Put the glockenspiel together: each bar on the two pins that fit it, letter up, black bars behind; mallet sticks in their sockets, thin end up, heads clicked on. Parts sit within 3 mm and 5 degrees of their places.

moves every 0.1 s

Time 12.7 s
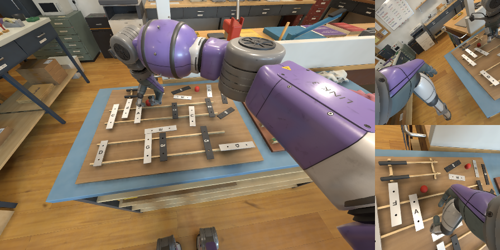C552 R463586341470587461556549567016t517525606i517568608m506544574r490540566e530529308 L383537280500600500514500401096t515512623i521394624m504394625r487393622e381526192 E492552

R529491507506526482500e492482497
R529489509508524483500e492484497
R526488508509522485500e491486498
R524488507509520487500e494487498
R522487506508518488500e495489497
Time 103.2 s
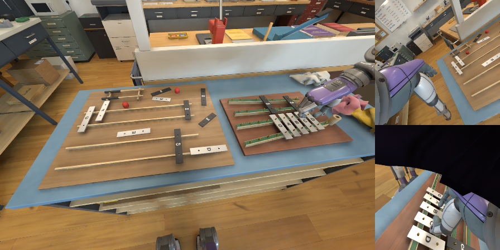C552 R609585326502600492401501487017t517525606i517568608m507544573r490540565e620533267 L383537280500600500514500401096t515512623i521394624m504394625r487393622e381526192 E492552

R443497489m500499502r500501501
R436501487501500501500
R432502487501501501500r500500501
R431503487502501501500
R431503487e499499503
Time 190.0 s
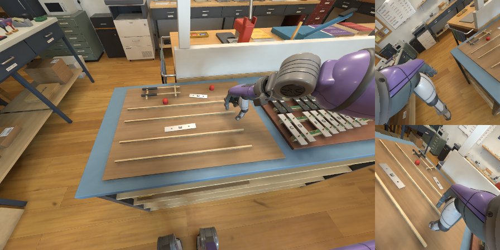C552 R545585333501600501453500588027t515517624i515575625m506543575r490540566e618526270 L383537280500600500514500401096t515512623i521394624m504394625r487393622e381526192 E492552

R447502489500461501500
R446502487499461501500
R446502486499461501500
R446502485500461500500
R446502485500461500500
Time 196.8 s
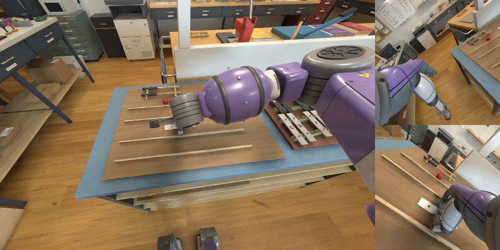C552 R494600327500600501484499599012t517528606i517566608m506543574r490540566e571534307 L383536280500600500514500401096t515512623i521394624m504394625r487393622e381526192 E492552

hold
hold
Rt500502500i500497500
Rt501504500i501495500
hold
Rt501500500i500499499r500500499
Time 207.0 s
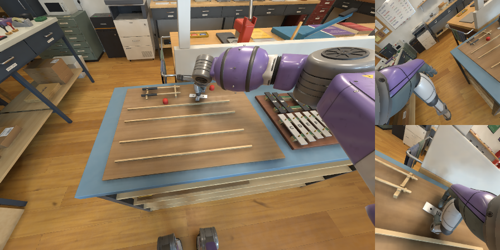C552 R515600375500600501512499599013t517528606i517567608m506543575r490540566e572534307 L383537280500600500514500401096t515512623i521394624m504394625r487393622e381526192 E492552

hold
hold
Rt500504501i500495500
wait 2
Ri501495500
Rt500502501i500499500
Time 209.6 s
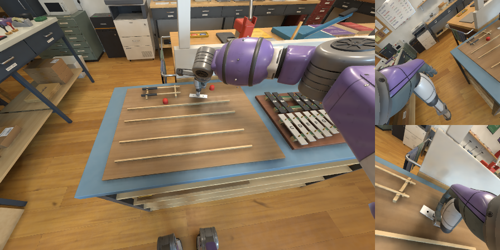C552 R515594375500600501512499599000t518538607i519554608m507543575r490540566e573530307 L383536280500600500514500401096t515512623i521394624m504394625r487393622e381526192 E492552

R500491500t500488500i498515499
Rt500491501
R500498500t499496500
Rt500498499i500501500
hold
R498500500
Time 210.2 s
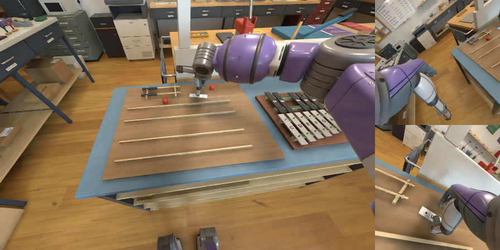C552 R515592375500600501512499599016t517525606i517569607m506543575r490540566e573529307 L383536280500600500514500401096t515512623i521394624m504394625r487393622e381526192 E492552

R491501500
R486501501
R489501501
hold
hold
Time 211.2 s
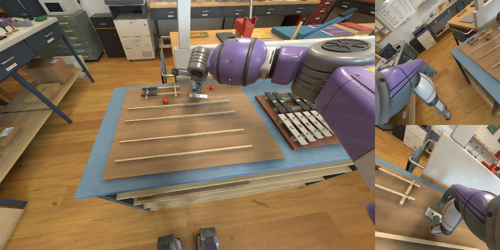C552 R511596375500600501513499599016t517525606i517569607m506543575r490540566e570532308 L383536280500600500514500401096t515512623i521394624m504394625r487393622e381526192 E492552

R501512499
R500510499
R500509500
hold
R500502500
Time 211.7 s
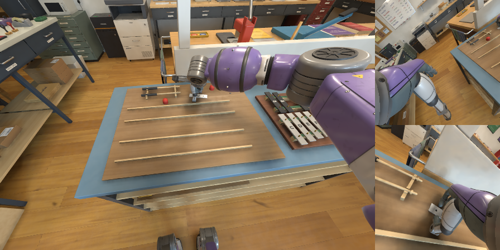C552 R511601375501600501513499599016t517525606i517569607m506543575r490540566e569535308 L383536280500600500514500401096t515512623i521394624m504394625r487393622e381526192 E492552

hold
hold
Rt500502500i500498500
Rt500505500i500495500
hold
Ri501495500
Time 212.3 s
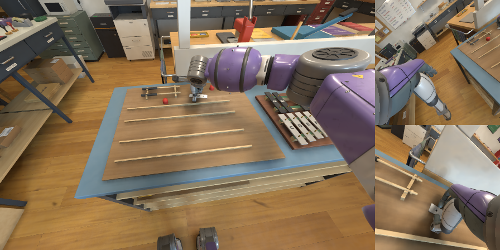C552 R511601375501600501513499599010t517529606i518565608m507543575r490540566e569535308 L383536280500600500514500401096t515512623i521394624m504394625r487393622e381526192 E492552

Rt500501500i501495500
Rt500499499i500498499m500500499
Rt500502498i500497498m500500497r500500498
Ri500498498r500500497
Rt501505499i501496499m500500497r500500497
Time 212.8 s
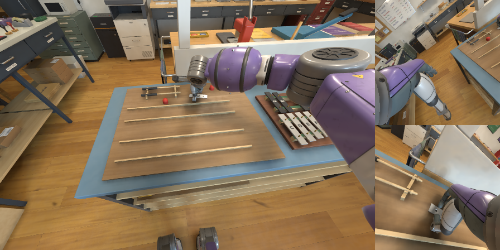C552 R511601375501600501513499599010t518529606i518564607m507543572r490540563e569535308 L383536280500600500514500401096t515512623i521394624m504394625r487393622e381526192 E492552

R500499500t500505499i501494498m500500497r500500497
Ri501493498m500500497r500500497e500496500
R500499500t500506498i501493497m500500497r500500497
R500498500t500507497i501492497m500500497r500501497
R500495500
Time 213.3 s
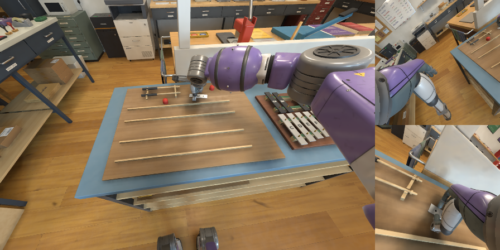C552 R511600374501600501513499599010t518529607i518563608m507543567r490541559e569534308 L383536280500600500514500401096t515512623i521394624m504394625r487393622e381526192 E492552

R500490501m500500497r500501498
R500487500
R500487500
R500491500m500501498r500501499
hold
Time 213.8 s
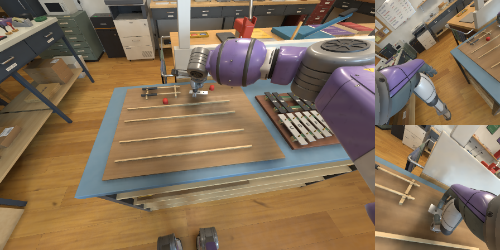C552 R511595375501600501513499599010t518529607i518563608m507544564r490542557e570531308 L383536280500600500514500401096t515512623i521394624m504394625r487393622e381526192 E492552

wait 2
Lm500501500
Li498500500m500515500r500508501
Li496500500m500547485r500538496
Li495500500m501554465r502562471
Lm502540454r502552451
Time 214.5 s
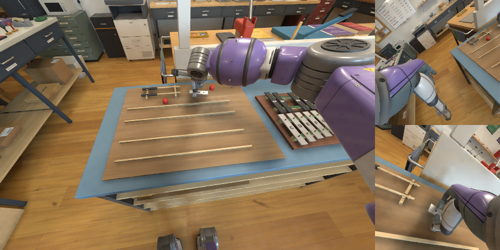C552 R511595375501600501513499599010t518529607i518563608m507544563r490542556e570531308 L383536280500600500514500401080t515512623i517394624m504440609r487436615e381526192 E492552

Li498500500m502516466r503524452
hold
Lm501501495r500500492
Lr500500498
R499493499 L505501505500500496500t500495501i500505501m500500499r500500499
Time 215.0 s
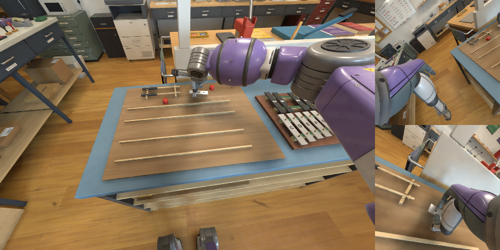C552 R511595375501600501513499599010t518529607i518563608m507544563r490542556e570531308 L383536280500600500514500401072t515512623i515394624m507456575r490460567e381526192 E492552

R497480497 L515502513501500490500t500489502i500511502
R495469493500499507500e513485497 L526503523503500482500t500488501i500512501
R494465488500497518500e530488491 L536505531504500475500t500489499i500513495
R493465482500496528500e542497485 L544506538504500470500t500490494i500511490
R490465478499496533500e546504480 L549507541505500467500t500489487i501512483
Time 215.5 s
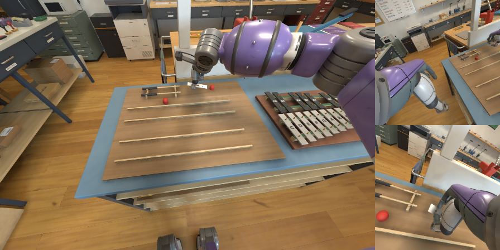C552 R508581370480598501510501600010t518529607i518563608m507544563r490542556e580527305 L399538292533594504513499401045t515495623i515415620m506456574r490460566e379525200 E492552

R488465475499495536500e544509478 L551509544505500465500t501489484i501510487
R486465474499495537500e541512476 L551510544505500465500t501491488i501510493
R486464474499495538500e536513476 L552510544506500464500t501488494i501509499
R486465474499495537500 L552510543506499464500t499499499i500502499
R485466474499495537500 L552511543505499465500t500493498i501508497m500500498r500500498
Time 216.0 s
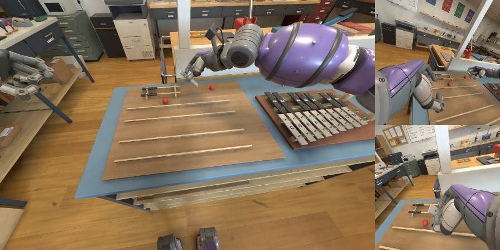C552 R499562357426567496500505600010t518529607i518563608m507544563r490542556e599532293 L427541315581557510512500401021t517479607i517430608m506456574r490460566e377526213 E492552

R484468475500495536500 L551511543505499466500t500498499i500502500m500501500r500500499
R486473478500495532500 L546510538505499470500m500500501r500500501
R491481484499496524500 L534509527503499479500t501498500m500500501r500500501
R494487490499497517500 L525506517502499486500t501495499i501505498m500500499r500500499
R494490492500498514500 L523504512502499488500t500500501i500499500m499500500r500500499
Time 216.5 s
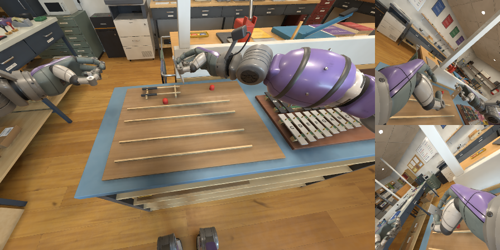C552 R492547347404526490491503600010t518529607i518563608m507544563r490542556e604541287 L448544331598516512512500401015t517475606i517433607m506457574r490460566e378533232 E492552

R494492492500498513500 L522503512502499488500t500500501i500498501r500500501
R494492492500498512500 L522503512502499488500m500500501r500500501
R493489491500499512500 L533502513501499492500e512530522
R492486489500499513500 L548503514e514519532
R494489491499499510500 L553500513
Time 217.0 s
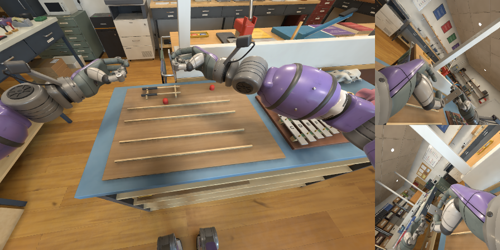C552 R489541342401504488488500599010t518529607i518563608m507544563r490542556e602552285 L464545337599501513513499401016t517474607i517431608m506457575r490460566e383548243 E492552

L545499509
L527500504500500500500
hold
hold
hold
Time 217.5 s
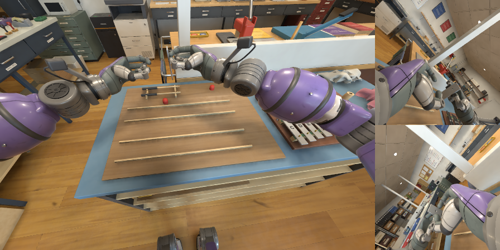C552 R488540341401500487487500599010t518529607i518563608m507544563r490542556e601554285 L477545340599500513513500401016t517474607i517431608m506457575r490460566e386546251 E492552

R500499500 L511500501501500498500
L521500502502500496500
L526501503502500495500
L524501503501500496500
L520500502501500497500
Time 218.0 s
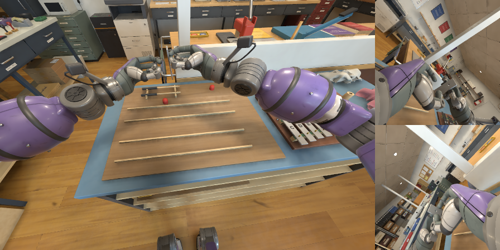C552 R488539341401500487487500599010t518529607i518563608m507544563r490542556e601554285 L486545341599494513513501401016t517474607i517431608m506457575r490460566e390551257 E492552

L514500501
L511500501
L509499501
L506499501
hold
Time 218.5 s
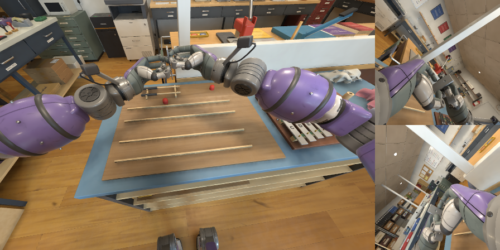C552 R488539341401500487487500599010t518529607i518563608m507544563r490542556e601554285 L491544341599493513513502401016t517474607i517431608m506457575r490460566e393551261 E492552

hold
hold
Lt500495500i500505500
hold
Li500505500
Li500500499
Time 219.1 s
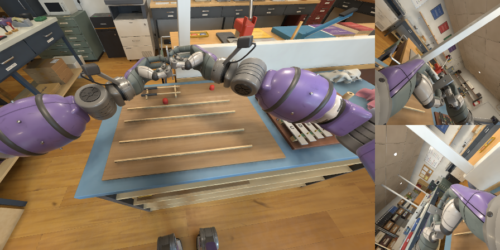C552 R488539341401500487487500599010t518529607i518563608m507544563r490542556e601554285 L491544341599493513513502401010t517471607i517435609m506457575r490460566e393551261 E492552

Lt500501498i500503498m500500499
Lt500498497i501506497m500500497r500500497
Lt501496497i502508497
Lm500500497r500500497
Lt501494498i501508497m500500497r500500497
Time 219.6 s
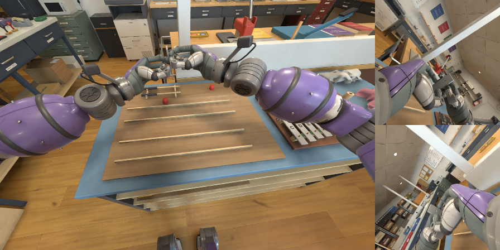C552 R488539341401500487487500599010t518529607i518563608m507544563r490542556e601554285 L491544341599493513513501401010t518471606i518436607m506457571r490460563e393551261 E492552

Lt500494498m500500497
Lm500500497r500500497
Lm500500497r500499497
hold
Rt500504498i501496498 Lm500500497r500499497
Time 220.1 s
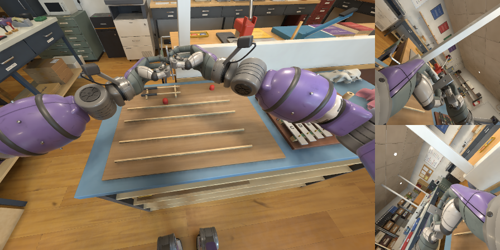C552 R488539341401500487487500599010t518529607i518563608m507544563r490542556e601554285 L491544341599493513513502401009t517471606i518436608m506457567r490459559e393551261 E492552

Rt501500500i500499500
Rt500499500i500501500
Rt500498500i500502500 Lm500499498r500499499
Rt499497500i499503500
Rt499497500i499504500
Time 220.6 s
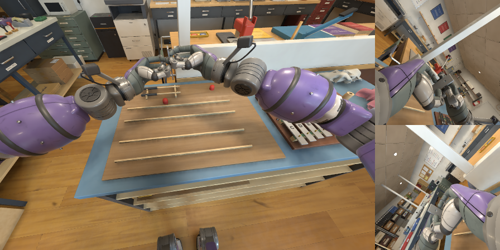C552 R488539341401500487487500599014t518526607i517566609m507544563r490542556e601554285 L491544341599493513513502401010t518471606i518436608m506456563r490457556e393551261 E492552

Ri499504500m500499503r500499503
Ri500503499m500500506r500499505
Ri500501499m500500506r500499505
Rm500500506r500499505
Rm500500505r500499504
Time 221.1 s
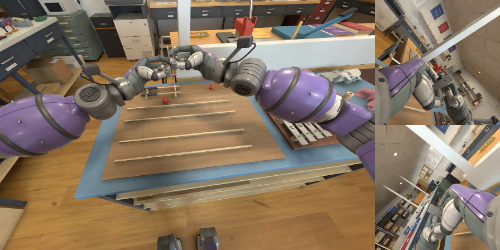C552 R488539341401500487487500599017t517525607i517569608m507544571r490541563e601554285 L491544341599493513513502401010t518471606i518436608m506456563r490457556e393551261 E492552

Rm500500504r500499503
Rr500500502
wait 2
Rt500500499
Re497508498
Re494516496
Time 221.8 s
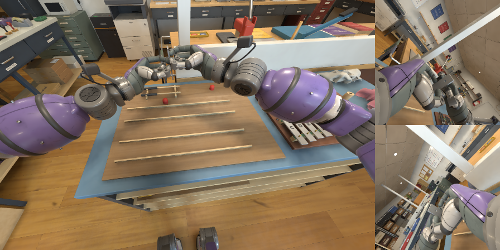C552 R488539341401500487487500599017t518525606i517569608m507544574r490540566e601555285 L491544341599493513513502401010t518471606i518436608m506456563r490457556e393551261 E492552

Re492521495
Re490524494
Re487527494
Re484530493
R503501501e486526492
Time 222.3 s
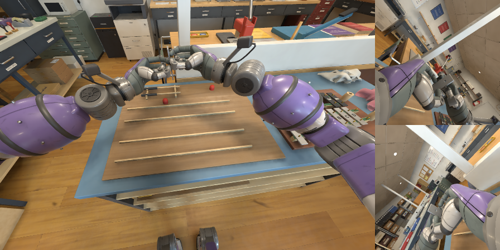C552 R488539341401500487487500599017t518525606i517569608m507544574r490540566e595567282 L491544341599493513513501401010t518471606i518436608m506456563r490457556e393551261 E492552

R509500501e498511492
R516500502
R521500503
R528500504
R539500506
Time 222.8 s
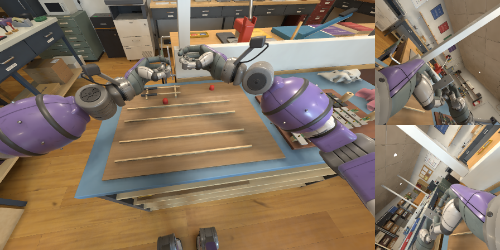C552 R497540342401500487487500599017t518525606i517569608m507544574r490540566e600567278 L491545341599493513513502401010t518471606i518436608m506456563r490457556e393551261 E492552

R552500506500500499500 L498501499500501502500
R561499504501500495500 L494502498501503508500
R568497500502500486500 L488503498502504515500
R568493494504499474500 L484504497502504519500
R566491490505499466500 L483505496502505521500
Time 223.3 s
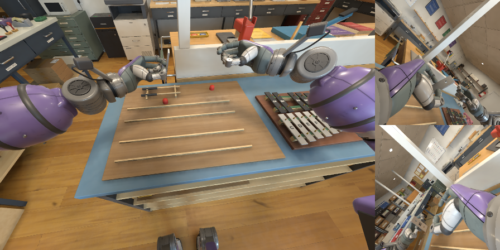C552 R527540343403519488488500599017t517525606i517569608m507544574r490540566e616555265 L487547340599510508508505400010t518471607i518436608m506456563r490457556e389541260 E492552

R566491488506499461500 L482506496503505523500
R564493488505499461500 L482506497503505523500
R564493487505500460500 L482506497503505523500
R563493487505500460500 L483506496502505522500e501461495
R564494487505500460500 L484506496503505523500
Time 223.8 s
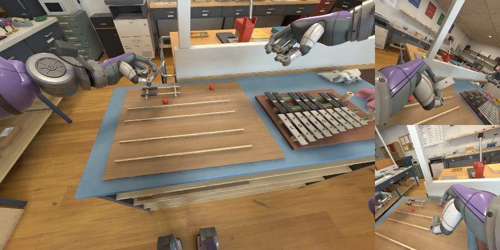C552 R561538337436576492487499599017t517525606i517569608m507544574r490540566e625531254 L478551338589546501496511401010t518471607i518436608m506456563r490457556e387518257 E492552

R563495487505500461500 L484507496502505523500
R560496487505500462500 L484506496503506523500
R555497488504500465500 L485506496502506523500e506473497
R543499491503501472500 L485506496502505523500e505481498
R531499494503501479500 L485507496503505523500e504485498
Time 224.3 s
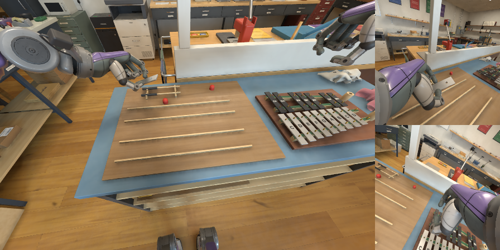C552 R591537331490599499486500599017t517525606i517569608m507544574r490540566e627521246 L469555336564577497482511402010t518471607i518436608m506456563r490457556e390504256 E492552

R516500497501500489500 L485508496503505522500e502491498
L486508495503505522500e502495500
L486508496502505523500e501499501
L486508496502505523500e500502502
L485508495502506523500e500504503
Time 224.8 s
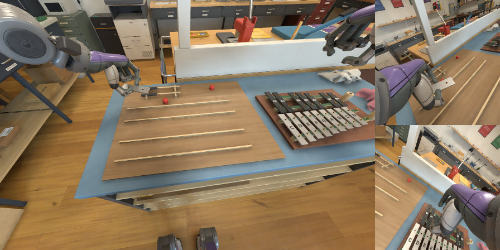C552 R595537330500600500486500599017t517525606i517569608m507544574r490540566e627519245 L460561333529596497470506405010t518471607i518436608m506456563r490457556e390502256 E492552

L486507495503505522500e500504503
L488508496502505519500e501505505
L491506497502503515500e501504504
L495503498501502508500
hold
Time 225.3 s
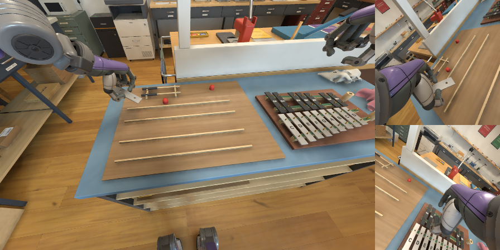C552 R595537330500600500486500599017t517525606i517569608m507544574r490540566e627519245 L454564332501600500462500407010t518471607i518436608m506456563r490457556e390504257 E492552

hold
hold
L502503494499504499500
L503507487498510497500
L502514481496520495500t499494496m500499500r500499500
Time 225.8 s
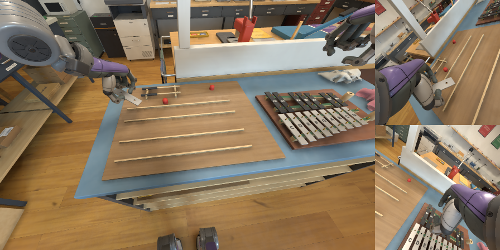C552 R595536330500600500486500599017t517525606i517569608m507544574r490540566e627519245 L454565329501600499456500410010t518471607i518436608m506456563r490457556e389505256 E492552

L502520477495528493500
L503528473493534491500
L505532471493535491500
R500500500 L506535469491536492500
L506534470490535494500e506522516
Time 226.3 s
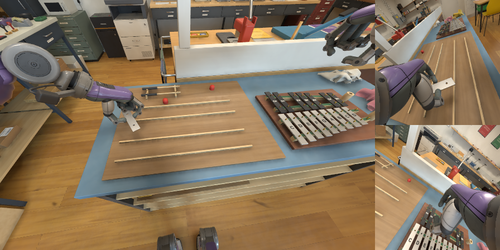C552 R595536330500600500486500599017t517525606i517569608m507544574r490540566e627519245 L456579315509598484415500447010t517471606i518436608m506455563r490456556e385519254 E492552

L506532473489535495500e510519521
L505529476490533496500e514518525
L504527480493524497500e512516520
L503523486496512498500
L501515491498504499500
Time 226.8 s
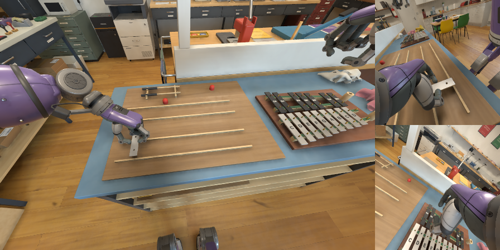C552 R595537330500600500486500599017t517525606i517569608m507544574r490540566e627519244 L458593303504594467400501491010t517471606i518436608m506455563r490456556e390527263 E492552

hold
hold
L500499501500500501500
hold
L500500500
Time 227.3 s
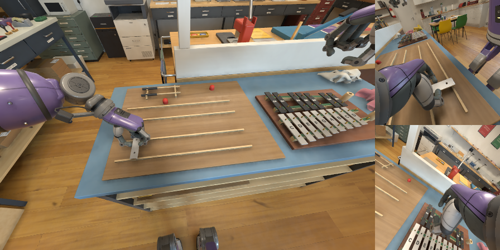C552 R595537330500600500486500599017t517525606i517569608m507544574r490540566e627519245 L458594302504594466400501492010t517471606i518436608m506455563r490456556e390528264 E492552

L500501500
L500505499499499499500
L500509499498497499500
L500510500
L500509500
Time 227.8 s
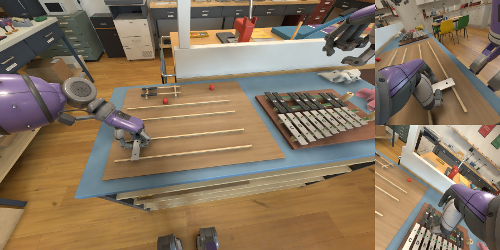C552 R595537330500600500486500599017t517525606i517569608m507544574r490540566e627519245 L458597302505593465401502489010t517471606i518436608m506455563r490456556e390530264 E492552

L500505500500500499500
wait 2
L500501500t500496498i501506498
Lt500499499i500502499
L500500500t500501500i500499500
L500498500t500502500i500498500
